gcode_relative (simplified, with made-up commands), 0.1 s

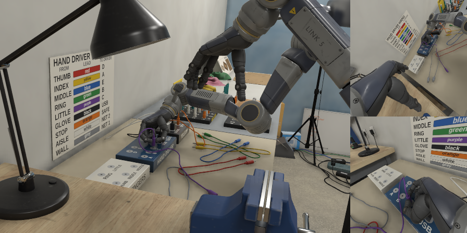R 572 -239 57, -2 70 -71, 100 0 -3, 0, tips 18 35 106, 21 56 108, 7 45 63, -10 43 56, -22 42 51. L 480 168 338, 5 2 -100, -59 81 -2, 96, tips 15 12 123, 21 -106 124, 4 -106 125, -13 -107 122, -28 -104 102. Base. Camera 695 927 500, -15 -95 -28, -99 14 6

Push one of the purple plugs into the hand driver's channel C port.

T1 G91 G1 X0.1 Y-1.2 Z-0.4 A-2.4 B0.0 C0.0 S0.2
T1 M100 (thumb) 0.6 2.0 -1.0
T1 M100 (index) 0.9 -1.5 -1.0
